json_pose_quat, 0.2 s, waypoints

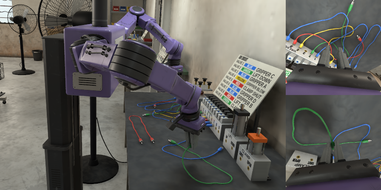R 440 -179 84, 18 22 -96, -77 64 0, 11. L 378 309 164, 6 4 -100, -61 80 0, 23. Base. Camera 305 -1079 541, -6 95 -30, 100 8 5
{"right": {"position": [0.440, -0.179, 0.084], "rotation": [0.128, -0.421, 0.896, 0.061], "gripper": 0.011}, "left": {"position": [0.378, 0.309, 0.164], "rotation": [0.033, -0.319, 0.947, 0.011], "gripper": 0.023}, "base": [0.000, 0.000, 0.000]}

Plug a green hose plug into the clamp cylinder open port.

{"right": {"position": [0.458, -0.198, 0.084], "rotation": [0.129, -0.342, 0.930, 0.047], "gripper": 0.000}}
